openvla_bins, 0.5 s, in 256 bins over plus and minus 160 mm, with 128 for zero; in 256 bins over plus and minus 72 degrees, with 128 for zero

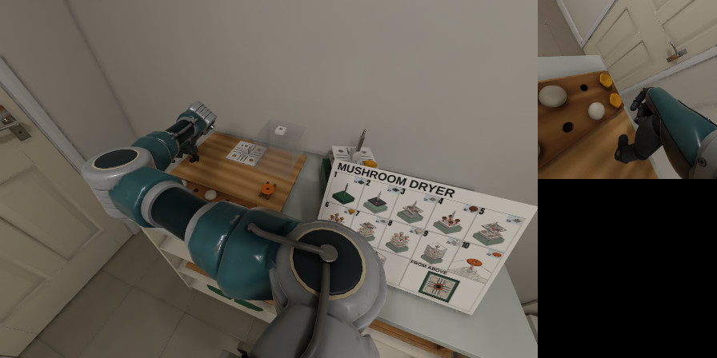R -312 -60 760, -4 54 84, -100 4 -8, 31, tips 16 15 107, 16 79 107, 6 44 74, -10 40 66, -22 39 60. Base. Head -68 45. Camera 612, 0 -70 -71

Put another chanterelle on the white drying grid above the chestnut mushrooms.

70 155 147 131 111 107 84 128 128 128 128 128 128 128 128 128 128 128 128 128 128 128 128 128 128 128 128
